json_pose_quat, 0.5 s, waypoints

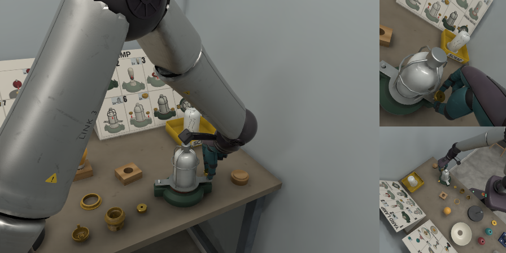R 571 -57 73, 1 0 -100, 78 63 1, 11, tips 15 29 125, 15 64 126, 6 45 63, -10 43 56, -22 42 51. Camera 6 -278 558, 77 39 -50, 48 -87 6
{"arm": {"position": [0.571, -0.057, 0.073], "rotation": [0.004, 0.430, 0.903, 0.002], "gripper": 0.011, "thumb": [0.015, 0.029, 0.125], "index": [0.015, 0.064, 0.126], "middle": [0.006, 0.045, 0.063], "ring": [-0.010, 0.043, 0.056], "little": [-0.022, 0.042, 0.051]}}

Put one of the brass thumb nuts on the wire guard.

{"arm": {"position": [0.570, -0.057, 0.068], "gripper": 0.000, "thumb": [0.016, 0.038, 0.122], "index": [0.016, 0.056, 0.123], "ring": [-0.010, 0.043, 0.055], "little": [-0.021, 0.041, 0.051]}}
